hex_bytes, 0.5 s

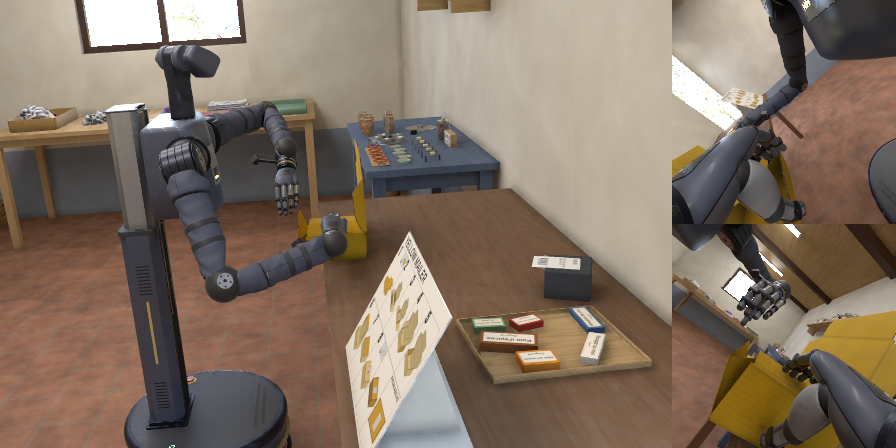R -63 674 1946, -1 69 72, -2 -72 69, 83, tips 15 -2 125, 21 95 125, 4 96 126, -13 96 122, -28 96 107. L -201 609 2053, 2 97 -25, 1 25 97, 72, tips 15 -3 124, 21 -90 125, 4 -91 125, -12 -92 122, -27 -89 109. Base. Camera 1517, -2 31 95, 100 6 0

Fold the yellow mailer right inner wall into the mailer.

80080080080080080049D8008008008098127FF8008008008008008008008008008BA900C248177E08723ED800800800800800800800800800800800800800800800800800800
